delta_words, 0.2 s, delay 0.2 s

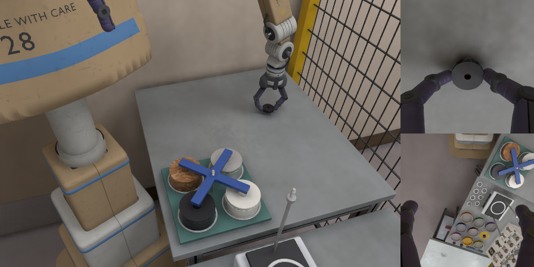R -179 168 342, 0 100 0, 78 0 63, 126, tips 0 -74 146, 0 74 147. L 244 714 890, 0 100 0, 100 0 6, 36, tips 0 27 146, 0 -26 146. Base. Camera 740, -1 69 72, 100 1 0

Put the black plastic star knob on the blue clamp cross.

R right 0 tipaway 0 L left 6 up 41 near 6 ccw 5 close 15t500482495i500525491 B500500500
